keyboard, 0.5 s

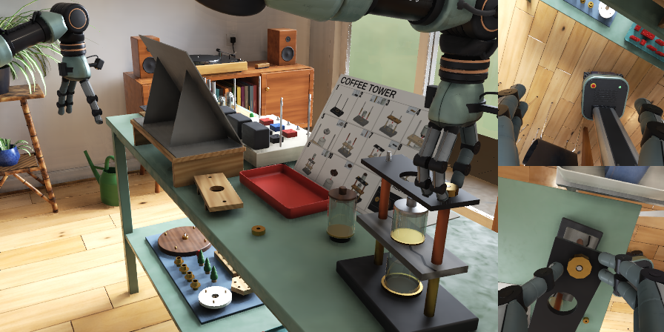R 278 278 661, 0 100 0, -77 0 -64, 42, tips 0 -30 146, 12 29 146, -12 29 147. L -429 332 1255, 0 100 0, 77 0 -63, 126, tips 0 75 145, 12 -74 147, -12 -74 147. Base. Camera 525, 0 36 93, 100 0 0

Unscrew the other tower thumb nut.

R> x11 thumb 0 6 0 index 0 -4 0 middle 0 -5 0
